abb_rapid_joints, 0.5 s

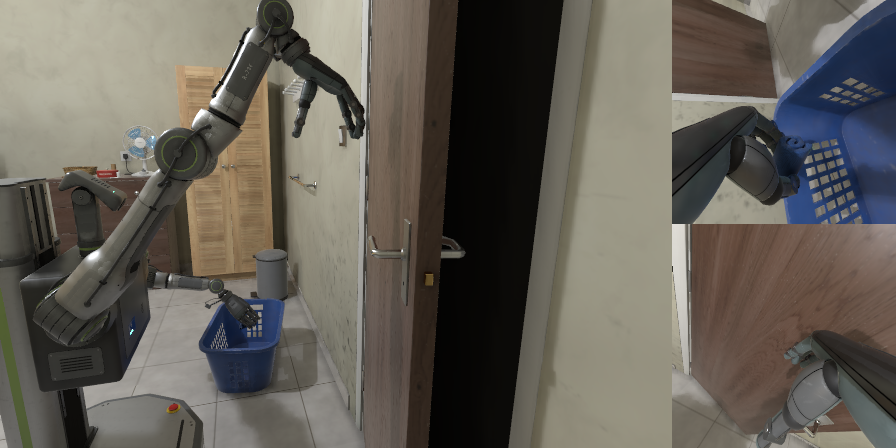R joints 136 34 13 12 -114 -2, 651 -281 1237, 0 0 -100, 100 0 0, 114, tips 18 -13 147, 25 124 148, 5 125 149, -15 125 145, -33 123 122. L joints -16 61 97 85 -38 -96, 472 629 330, 53 35 -77, -37 91 16, 41, tips 19 -26 148, 25 -85 149, 5 -85 149, -14 -81 145, -32 -102 131. Torso joints 294. Camera 442 -1113 1209, 26 94 -21, 96 -27 0
T_ROB_R: MoveAbsJ [135.7,34.4,13.2,11.9,-113.8,-2.0], vmax, fine, tool0;
T_ROB_R: g_MoveTo 114.2;
T_ROB_R: Set_thumb [17.8,-12.6,147.0];
T_ROB_R: Set_index [25.1,124.1,148.4];
T_ROB_R: Set_middle [4.7,124.6,149.1];
T_ROB_R: Set_ring [-14.9,125.1,144.7];
T_ROB_R: Set_little [-33.4,123.0,122.4];
T_ROB_L: MoveAbsJ [-16.1,61.3,97.2,84.6,-37.6,-96.4], vmax, fine, tool0;
T_ROB_L: g_MoveTo 41.1;
T_ROB_L: Set_thumb [18.8,-26.4,147.6];
T_ROB_L: Set_index [25.0,-85.1,148.7];
T_ROB_L: Set_middle [5.1,-85.4,148.9];
T_ROB_L: Set_ring [-14.4,-81.2,144.8];
T_ROB_L: Set_little [-32.2,-102.0,131.1];
Set_torso [294.3];

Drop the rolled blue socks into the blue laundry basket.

T_ROB_R: MoveAbsJ [135.5,34.4,13.5,12.0,-114.0,-2.0], vmax, fine, tool0;
T_ROB_L: MoveAbsJ [-13.8,55.3,83.0,79.4,-37.2,-101.1], vmax, fine, tool0;
T_ROB_L: g_MoveTo 26.4;
T_ROB_L: Set_thumb [20.7,-42.9,144.4];
T_ROB_L: Set_index [24.7,-73.5,146.2];
T_ROB_L: Set_middle [5.1,-80.2,147.3];
T_ROB_L: Set_ring [-14.5,-80.9,144.7];
T_ROB_L: Set_little [-33.2,-106.1,129.5];
